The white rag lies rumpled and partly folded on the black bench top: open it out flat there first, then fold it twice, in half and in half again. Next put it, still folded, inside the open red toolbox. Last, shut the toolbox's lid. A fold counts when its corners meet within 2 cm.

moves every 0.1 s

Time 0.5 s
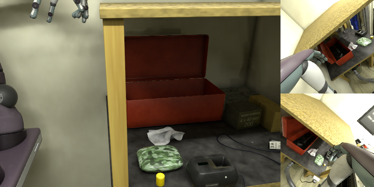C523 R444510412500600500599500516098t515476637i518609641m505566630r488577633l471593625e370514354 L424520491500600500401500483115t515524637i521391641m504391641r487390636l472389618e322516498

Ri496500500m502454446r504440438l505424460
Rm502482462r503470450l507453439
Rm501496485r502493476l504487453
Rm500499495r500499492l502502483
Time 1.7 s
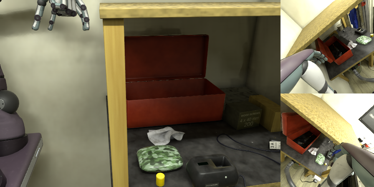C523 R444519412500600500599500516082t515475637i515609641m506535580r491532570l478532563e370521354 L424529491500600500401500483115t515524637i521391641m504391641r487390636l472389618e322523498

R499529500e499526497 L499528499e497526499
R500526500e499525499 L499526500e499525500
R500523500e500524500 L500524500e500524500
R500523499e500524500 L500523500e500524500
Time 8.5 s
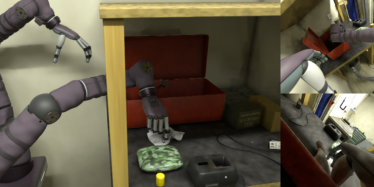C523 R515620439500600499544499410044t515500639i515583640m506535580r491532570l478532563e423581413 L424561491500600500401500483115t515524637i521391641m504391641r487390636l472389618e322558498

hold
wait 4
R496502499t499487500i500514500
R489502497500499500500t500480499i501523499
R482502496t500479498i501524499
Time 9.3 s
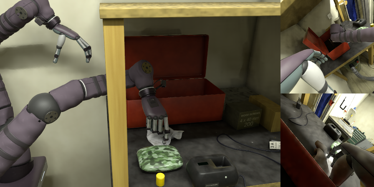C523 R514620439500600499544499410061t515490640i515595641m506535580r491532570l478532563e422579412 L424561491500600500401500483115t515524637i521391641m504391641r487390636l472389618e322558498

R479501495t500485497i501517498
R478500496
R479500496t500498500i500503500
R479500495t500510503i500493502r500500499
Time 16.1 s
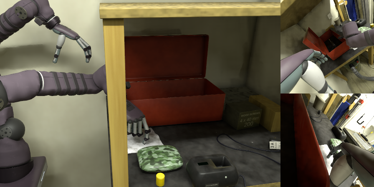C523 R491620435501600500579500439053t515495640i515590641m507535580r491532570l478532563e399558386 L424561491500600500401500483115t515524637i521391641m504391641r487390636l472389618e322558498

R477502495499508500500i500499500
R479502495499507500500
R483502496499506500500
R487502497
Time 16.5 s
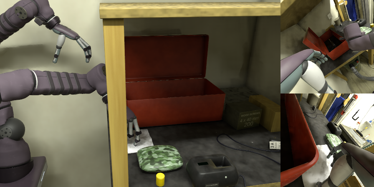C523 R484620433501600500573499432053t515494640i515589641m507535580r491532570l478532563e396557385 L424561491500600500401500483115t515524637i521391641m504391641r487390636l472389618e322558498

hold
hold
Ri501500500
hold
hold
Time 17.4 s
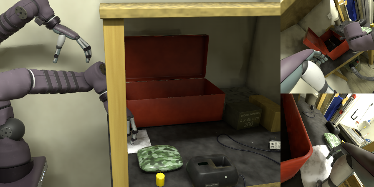C523 R482618433501600499573499432046t515499640i515584641m507535580r491532570l478532563e395556384 L424561491500600500401500483115t515524637i521391641m504391641r487390636l472389618e322558498

R494480498499492499500t500504500
R493480497500488499500t500505500i500494499m500500499l500500499
R491482496499484499500t501519499i501481496m500500496r500501497l500500497
R490484495499481498500t500502500i500495500m500500499r500501500l500500499
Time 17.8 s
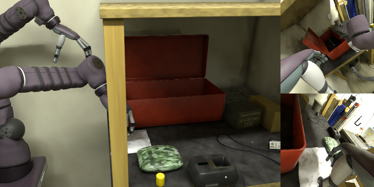C523 R480611432502600499583497444026t516512639i516570638m507535578r491532569l478532561e391555379 L424561491500600500401500483115t515524637i521391641m504391641r487390636l472389618e322558498

R489485495499479498500t500497500i500506501m500500501r500500501l500500501
R489486495499478498500t499490500i499512502
R489486495499479498500
R489487495499479498500
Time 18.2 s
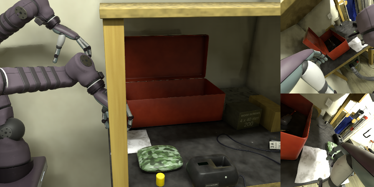C523 R476606430505600498595494468039t515504639i515580640m507535580r491532571l478532563e385554370 L424561491500600500401500483115t515524637i521391641m504391641r487390636l472389618e322558498

R490487495500481499500
R491489496500483499500
R493492497500487499500
R495494498500491499500
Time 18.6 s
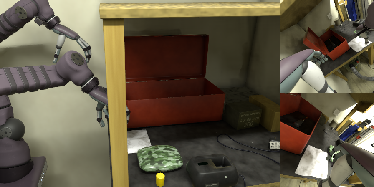C523 R474603429507600499599493488040t515503639i515580640m507535580r491532571l478532563e379554363 L424561490500600500401500483115t515524637i521391641m504391641r487390636l472389618e322558498

hold
hold
hold
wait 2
R503502500500498501500t500510500i500490500
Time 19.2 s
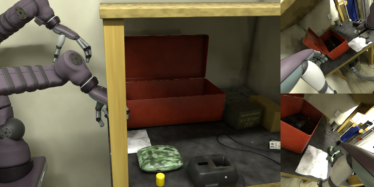C523 R473602429507600499599493490040t515503639i515580640m507535580r491532571l478532563e378554362 L424561490500600500401500483115t515524637i521391641m504391641r487390636l472389618e322558498

R507507502500496501500t500508500i500491499m500500499r500500499l500500499
R513514503500492502500t500502500i500497500m500499500l500499500
R518520505500488503500t500499500i500497500l500499500
R522525505500486503500t501512499i501484496m500500498r500501498l500500498
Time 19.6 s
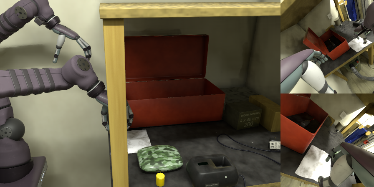C523 R478608430504600499600496502030t515509640i515572640m507534580r491532570l478531563e381554364 L424561490500600500401500483115t515524637i521391641m504391641r487390636l472389618e322558498

R522528506500487503500t500501500i500497500m500501500r500500501l500501500
R517527504501490502500t500502500r500500501
R511523503501493502500m500500502
R505518501501496501500i500503501
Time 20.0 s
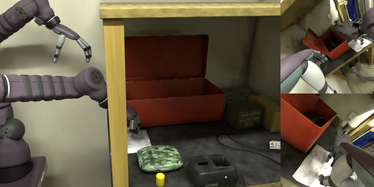C523 R484617432501600500599499513025t515513639i515570640m507535580r491532570l478532562e386555367 L424561491500600500401500483115t515524637i521391641m504391641r487390636l472389618e322558498

R501513500
R499508499
R499505499
hold
hold
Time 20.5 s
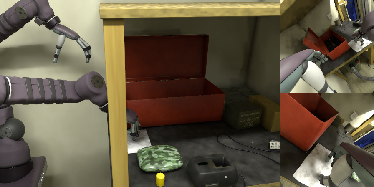C523 R484620432501600500599499515025t515513639i515571641m507535580r491532570l478532562e386555367 L424561490500600500401500483115t515524637i521391641m504391641r487390636l472389618e322558498

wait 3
R496502499
R493502498
R488502498500499500500
R485502497
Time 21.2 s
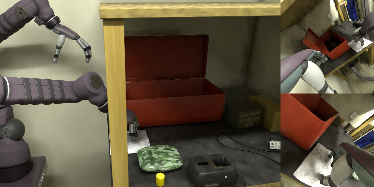C523 R483620432501600500599499515024t515514639i515571641m507535580r491532570l478532562e385555366 L424561491500600500401500483115t515524637i521391641m504391641r487390636l472389618e322558498

R486502498500499500500t500499501i500499500
R488502498
Rt500498501
hold
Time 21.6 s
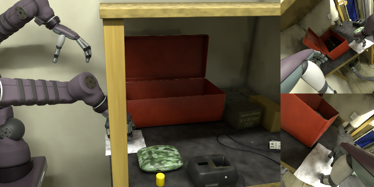C523 R479620431501600501599499516022t515516640i515570641m507535580r491532570l478532562e383555364 L424561490500600500401500483115t515524637i521391641m504391641r487390636l472389618e322558498

Rt500496501i500501500
Rt500495500
hold
Rt500495500
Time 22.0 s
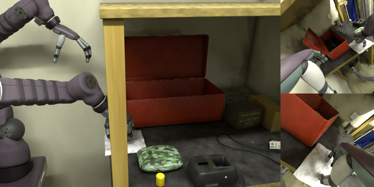C523 R479620431501600500599499516024t515514640i515571641m507535580r491532570l478532562e383555364 L424561490500600500401500483115t515524637i521391641m504391641r487390636l472389618e322558498

hold
R499499499
R499497499
R498495500500500499500
R496490500500499497500
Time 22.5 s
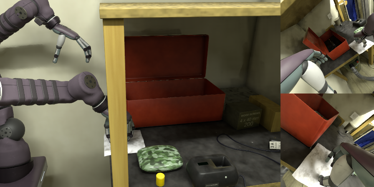C523 R479620431500600500599499516027t515511640i515571640m507535580r491532570l478532562e382555364 L424561490500600500401500483115t515524637i521391641m504391641r487390636l472389618e322558498

R493486499500499495500t500502500i500499500
R490485498501500491500t500507499i500495499m500500498r500500498l500500499
R486488497502500488500t501511499i501491498m500500496r500500496l500500497
R483492497503500484500t500501500i500501500m500500501r500500501l500499500
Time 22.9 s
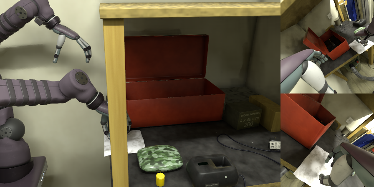C523 R476615431511599501598489516019t515517639i515566640m507535578r491532568l478532561e377555359 L424561491500600500401500483115t515524637i521391641m504391641r487390636l472389618e322558498

R480495496503500482500m500500502r500500502
R479498497503500480500l500500502
R479499497503499480500
R480500498503499482500t500499500
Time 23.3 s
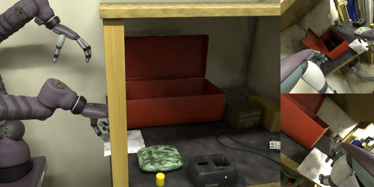C523 R470614430534594505593466516024t515514640i515570640m507535580r491532570l478532562e368557350 L424561490500600500401500483115t515524637i521391641m504391641r487390636l472389618e322558498

R483499498503499485500
R487499499502500489500
R492500499501500492500
hold
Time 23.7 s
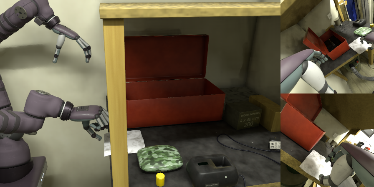C523 R466613429548587508586451515024t515514640i515570640m507535580r491532570l478532563e363559345 L424561490500600500401500483115t515524637i521391641m504391641r487390636l472389618e322558498

hold
hold
hold
hold
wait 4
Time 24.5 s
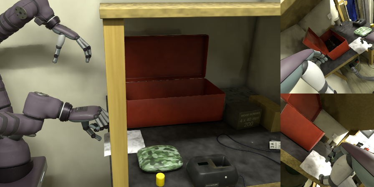C523 R466613429549587508585450515024t515514640i515570640m507535580r491532570l478532563e363559345 L424561490500600500401500483115t515524637i521391641m504391641r487390636l472389618e322558498

Re497499503
Re494498506
Re491497507
Re491497508
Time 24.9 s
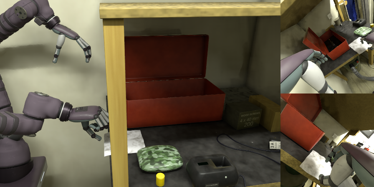C523 R466613429550587508585450515024t515514640i515570640m507535580r491532570l478532563e361558346 L424561490500600500401500483115t515524637i521391641m504391641r487390636l472389618e322558498

Re491497509
Re490497509
Re490497510
Re490497510
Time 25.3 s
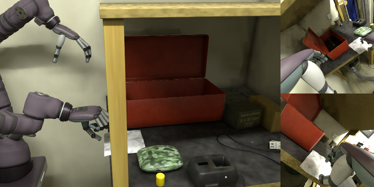C523 R466613429550587508585450515024t515514640i515570640m507535580r491532570l478532563e357557350 L424561490500600500401500483115t515524637i521391641m504391641r487390636l472389618e322558498

Re489497511
Re489498512
Re488498513
Re487498514
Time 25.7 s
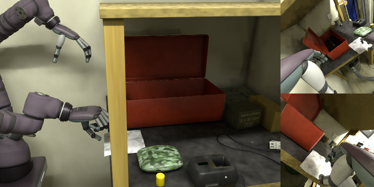C523 R466613429549587508585450515024t515514640i515570640m507535580r491532570l478532563e353556354 L424561490500600500401500483115t515524637i521391641m504391641r487390636l472389618e322558498

Re487497515
Re486498517
Re485498518
Re484499520
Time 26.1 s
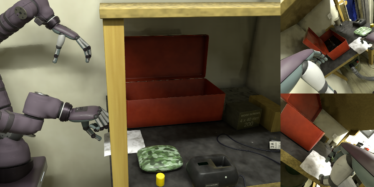C523 R466613429550587508585450515024t515514640i515570640m507535580r491532570l478532563e348555360 L424561490500600500401500483115t515524637i521391641m504391641r487390636l472389618e322558498

Re483499523
R500501500e487499518
R500504500e495499509
R500509500501500500500e504499500
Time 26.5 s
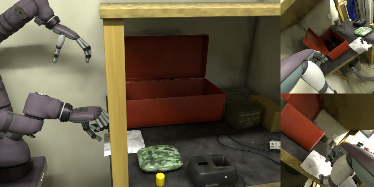C523 R466614429550587507585450515024t515514640i515570640m507535580r491532570l478532563e344555366 L424561491500600500401500483115t515524637i521391641m504391641r487390636l472389618e322558498

R500513500
R501517500
R503518501501500500500e512497502
R505517501e510496509
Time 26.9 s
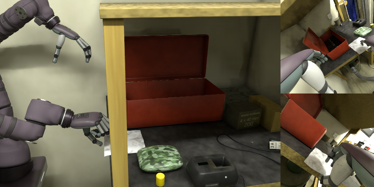C523 R467620430550586508585450514024t515514640i515570640m507535580r491532570l478532563e348554364 L424561490500600500401500483115t515524637i521391641m504391641r487390636l472389618e322558498

R507514501e513496506
R508509501
R509505501
R508502501
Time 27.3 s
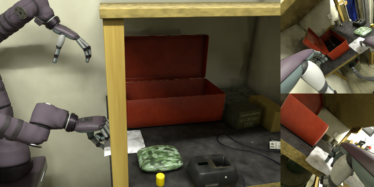C523 R469623430550586509585450514024t515514640i515570640m507535580r491532570l478532563e353553365 L424561490500600500401500483115t515524637i521391641m504391641r487390636l472389618e322558498

R506500500
R504499500
hold
hold
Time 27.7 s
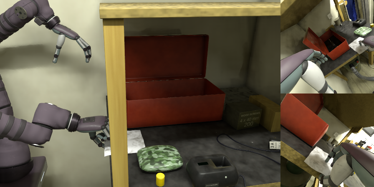C523 R471624431549586509585450514024t515514640i515570640m507535580r491532570l478532563e356553365 L424561490500600500401500483115t515524637i521391641m504391641r487390636l472389618e322558498

hold
R499496499t500505500i500496500
R498492499
R498488499t500505500i500496500
R498488499t500504500i500496500
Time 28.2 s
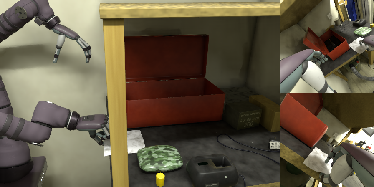C523 R471621430550586509585450514018t515518640i515566640m507535580r491532570l478532563e353553365 L424561490500600500401500483115t515524637i521391641m504391641r487390636l472389618e322558498

R498488499t500504500i500496500
R498489499t500504500i500496500
R498492499t500504500i500496500
R497496499t500504500i500496500
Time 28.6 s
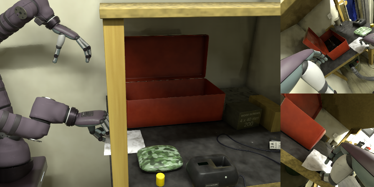C523 R470618430550586509585450514012t515522640i515562640m507535580r491532570l478532563e349553367 L424561490500600500401500483115t515524637i521391641m504391641r487390636l472389618e322558498

R497499499t500504500i500496500
R496500499t500505500i500496500
R497501499t500505500i500495500
R497501499t500505500i500495500
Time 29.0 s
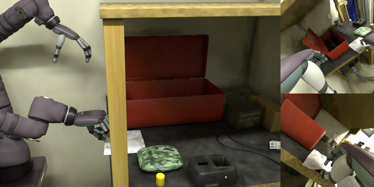C523 R469617430550586509585450514003t515528640i515557641m507535580r491532570l478532563e348554368 L424561490500600500401500483115t515524637i521391641m504391641r487390636l472389618e322558498

R497502499t500505500i500495500
R496502499t500505500i500495500
R496502499t500505500i500495500
Rt500505500i500495500
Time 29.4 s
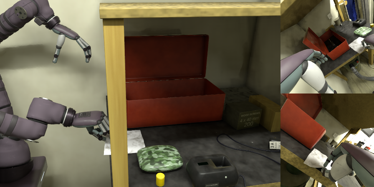C523 R468618430550586509585450514000t515534640i515551641m507535580r491532570l478532563e347554367 L424561490500600500401500483115t515524637i521391641m504391641r487390636l472389618e322558498

R498500500t500505500i500495500
Rt500506499i500494499e496501506
Rt500507499i501493499
Rt500507498i501493497m500500499
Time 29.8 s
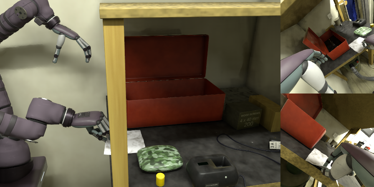C523 R468618430550586509585450514000t515534641i515550642m507535580r491532570l478532563e346554369 L424561490500600500401500483115t515524637i521391641m504391641r487390636l472389618e322558498

Rt501513495i502487494m500500497r500500497l500500498
Rt501520493i503481491m500500496r500500496l500500497
Rt502521493i504480491m500500496
Rm500500496r500500496l500501497
